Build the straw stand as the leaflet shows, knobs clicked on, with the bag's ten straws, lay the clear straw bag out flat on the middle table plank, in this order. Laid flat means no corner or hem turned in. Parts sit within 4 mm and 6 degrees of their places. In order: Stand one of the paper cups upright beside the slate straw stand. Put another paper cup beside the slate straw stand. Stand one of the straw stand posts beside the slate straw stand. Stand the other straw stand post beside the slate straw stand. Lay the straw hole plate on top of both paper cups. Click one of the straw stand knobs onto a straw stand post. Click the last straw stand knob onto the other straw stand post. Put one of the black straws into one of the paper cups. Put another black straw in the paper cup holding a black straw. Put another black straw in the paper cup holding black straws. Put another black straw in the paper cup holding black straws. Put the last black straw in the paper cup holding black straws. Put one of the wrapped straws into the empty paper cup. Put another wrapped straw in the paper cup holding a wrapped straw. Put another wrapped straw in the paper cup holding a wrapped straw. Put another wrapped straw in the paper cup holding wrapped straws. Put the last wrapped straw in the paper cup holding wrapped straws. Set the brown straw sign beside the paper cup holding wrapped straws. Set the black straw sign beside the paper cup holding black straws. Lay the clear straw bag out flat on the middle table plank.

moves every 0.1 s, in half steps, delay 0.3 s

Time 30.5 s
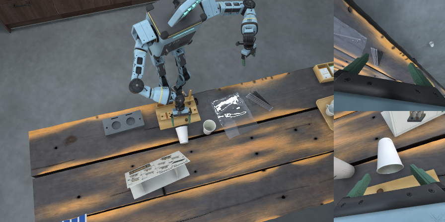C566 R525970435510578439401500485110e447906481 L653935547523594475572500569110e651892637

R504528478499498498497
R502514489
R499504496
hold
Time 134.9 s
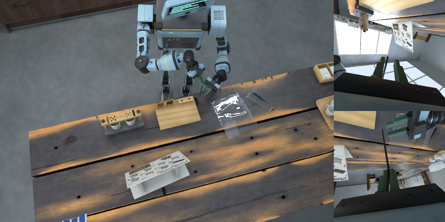C566 R557899479547571447575500566005e459886510 L562942483428501431569500428026e613958595

R388500482501534502500e433498513 L578520503530478498500e521488522
R391502482501534502500e436500517 L582522501530478498500e520490515
R390502480500536500500e435500519 L583524502532478497500e518490512
R388500482500536500500e437500523 L581522503532478497500e519490506
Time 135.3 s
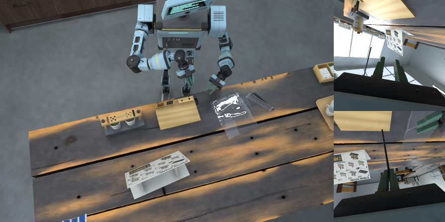C566 R535899475533571437588500547005e446886512 L574944487436514424577511437026e618955602

R388500484501534502500e439500524 L581522503530478498500e520490500
R391500485501534502500e441500525 L580522505530480498500e522490496
R390500483500536500500e444498528 L581522503533480498500
R391500485500534500500e448498530 L581522503532478497500
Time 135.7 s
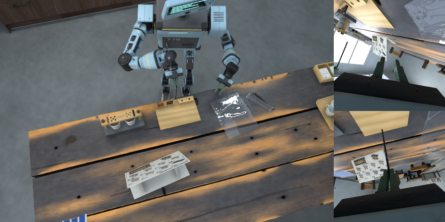C566 R511899471516571431597499523005e431887516 L592949487449533420586522455026e622953605

R389502486501534502500e447500533 L581522506532478497500
R389502486500534503500e450498533 L581522506530478498500
R391500485498534501500e453498534 L580520505530478498500
R389500486500536500500e456498534 L582522508532478497500
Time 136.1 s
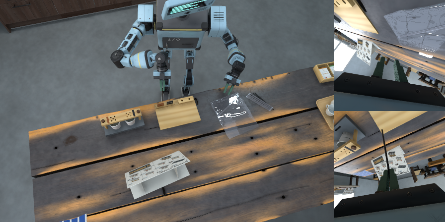C566 R487899468498571430600499497005e419887522 L609954488463553424592529475026e628950604

R391500485500536500500e460496534 L580520509532478497500
R391502482500534500500 L580520509532478497500
R400506478501528502500 L580522509532480497500
R417506473501520502500 L580520509532480497500
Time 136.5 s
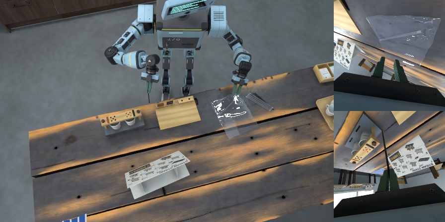C566 R463900465480571432596500471005e408887530 L627959490475570433595531498026e635947600

R433508469498510501500 L579520510530478498500
R442508463 L579518510530478498500
R444510459 L579518510532480497500
R449510456500500500500 L579518510532478497500
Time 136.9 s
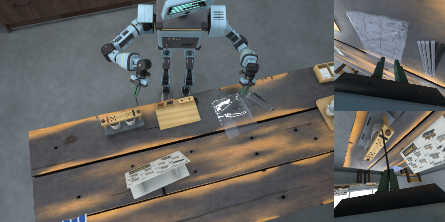C566 R444901459468571437589500455005e402886536 L644963492486585449594527520026e643941594

R453512458e493496505 L580520512532478497500
R458510461 L580518512532478497500
R466506473 L577516511530480498500
R480502482 L577514511530480498500
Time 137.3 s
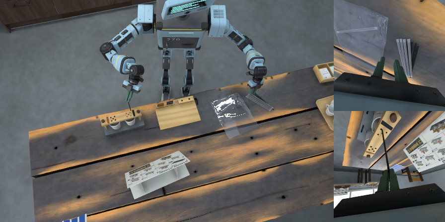C566 R432903450467571438589500454005e399887539 L661967494494595468590519540026e650934587

R489504491 L568514513528482497500
R497502495 L551510510520486498500
R498500497 L535506507513490498500
L520504503509494499500
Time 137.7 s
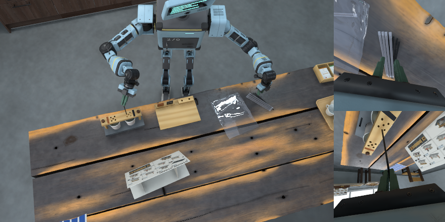C566 R426904445467571437589500454005e399887539 L676971496498599488583508555026e654926576

L510502500
L504500499502498499500
hold
hold
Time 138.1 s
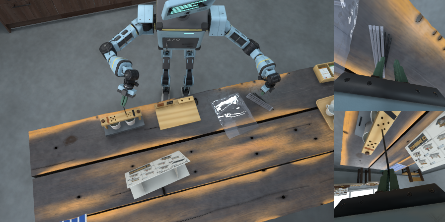C566 R425905444467571437589500454005e399887539 L684972498499600500579501562026e655923570

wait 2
R507502495 L490510510500500500487
R511506492 L479520522
R509512491 L462536540
R501514492 L450546551500498500500
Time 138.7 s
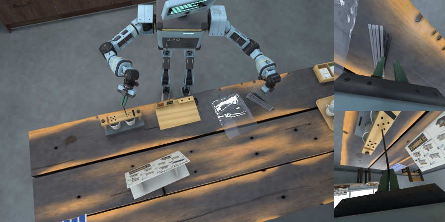C566 R425904445467571437589500454005e399887539 L685972498500600500578500562026e655922569

R498514494 L447550553
R499510498 L457544546500498500500
R500508500 L472540530
R500506500 L486538515
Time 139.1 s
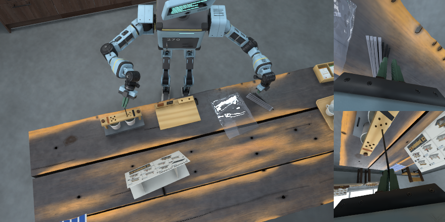C566 R427907443467571437589500454005e400888537 L677979506500600500578500563013e654928579

L495528503
L498518501
L500508500
L500506500
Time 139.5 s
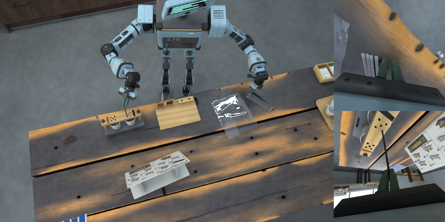C566 R427908442467571437589500454005e400889538 L671988513500600500577500564013e651932587

hold
hold
hold
R500514500 L507498493
